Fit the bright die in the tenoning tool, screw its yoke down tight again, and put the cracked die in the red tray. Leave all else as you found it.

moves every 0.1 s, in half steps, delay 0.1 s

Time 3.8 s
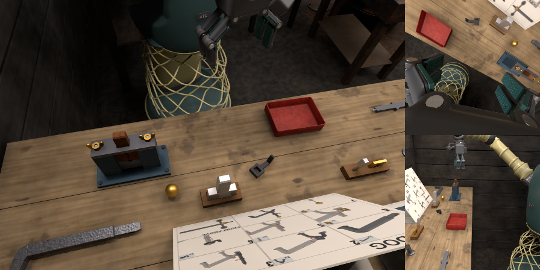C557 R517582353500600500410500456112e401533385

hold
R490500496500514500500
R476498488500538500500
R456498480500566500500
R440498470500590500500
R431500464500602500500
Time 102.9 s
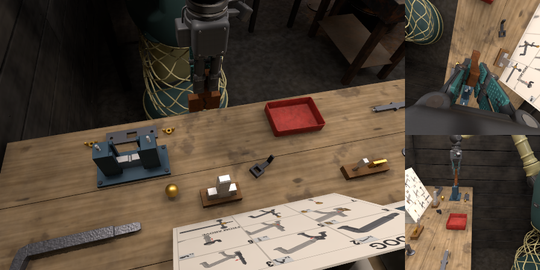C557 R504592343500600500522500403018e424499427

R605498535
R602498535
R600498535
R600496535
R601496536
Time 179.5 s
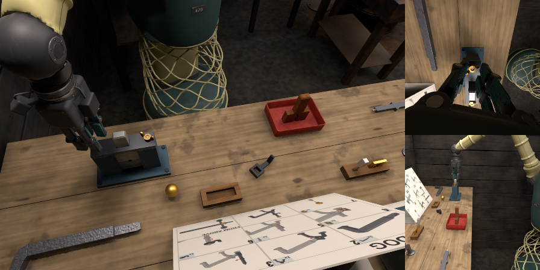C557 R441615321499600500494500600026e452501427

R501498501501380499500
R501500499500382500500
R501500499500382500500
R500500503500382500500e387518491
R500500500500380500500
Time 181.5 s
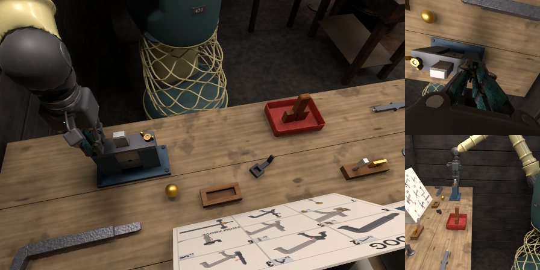C557 R441621321501600500401501511012e417502423

R501498501500620503500e612486508
R501498501500618503500
R501498501501618501500
R501500501501620501500
R501498501500620503500
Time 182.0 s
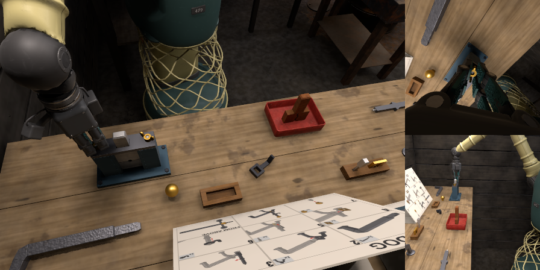C557 R441621321501600500456501590012e441501424

R501498501500620503500
R500500500501620501500e603528494
R500500500501610501500
R500498500501568501500
R501498499500524503514
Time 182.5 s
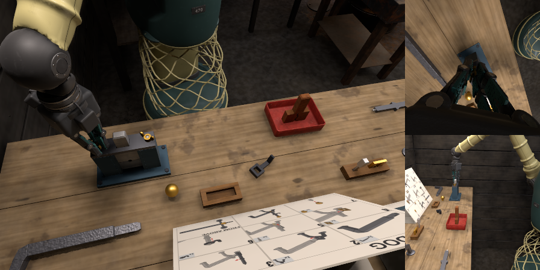C557 R441621321501600500565499576012e471508424

hold
hold
hold
R500498503500492500500
R500482503500450500500
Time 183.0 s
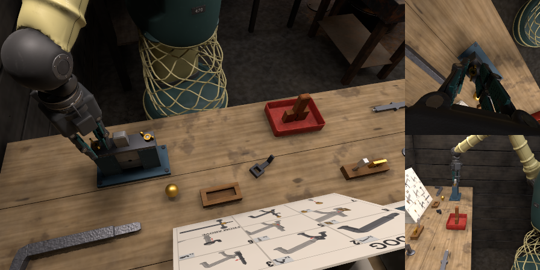C557 R441621321500600500568500573026e471508424

R499468501500406500500
R496470501500384500500
R499484501500380500500e388472509
R501494499500380500500
R500498500501382499500
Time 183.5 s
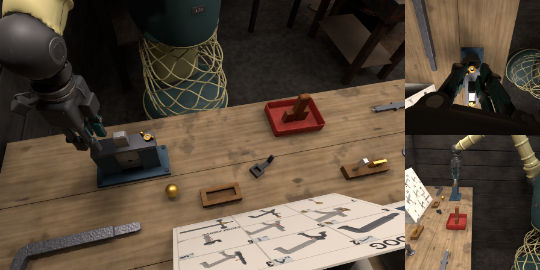C557 R441615321500600500494500600026e452501427

R501500501501382499500
R501500501500382500500
R500498500500380500500e385508495
R500498500500380500500
R500502500500382500500
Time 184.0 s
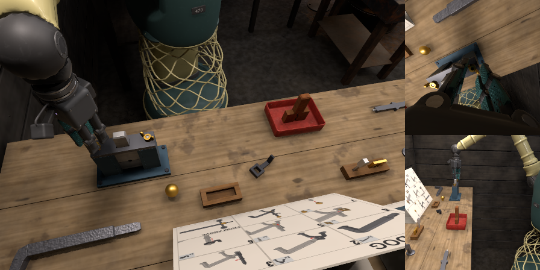C557 R441615321500600500408500538026e422500426

R501510501500382500500
R501524501501380499500e395544476
R500536503501390499500e403550471
R500528500500432500500
R503508500500476500474
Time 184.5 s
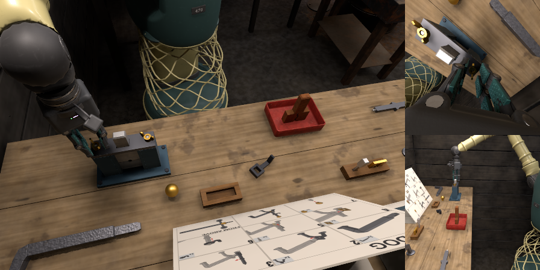C557 R441621321500600500428500430026e393511419

hold
hold
hold
R499498501499508499500
R501498501500550500500
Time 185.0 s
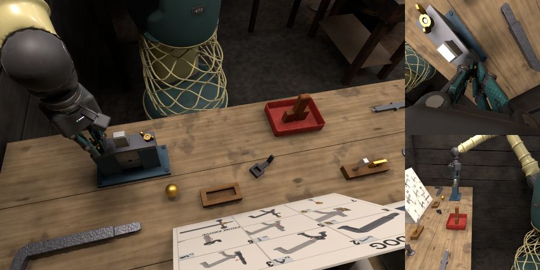C557 R441621321500600500431500428012e393511419

R501498501500596500500
R501498501500616503500
R500498500500620503500e602468512
R500498500501620501500
R500498500501620501500
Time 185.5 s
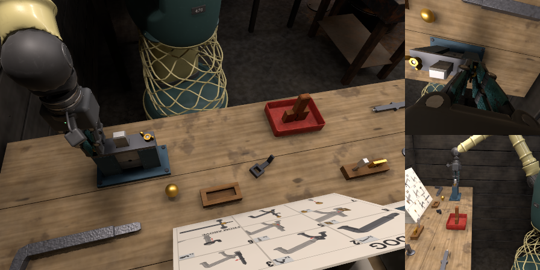C557 R441621321501600500400501499012e412504422

R500498500500620503500
R501498501500620503500
R500498500500620503500
R500496500500618503500e612508502
R500496500501618501500
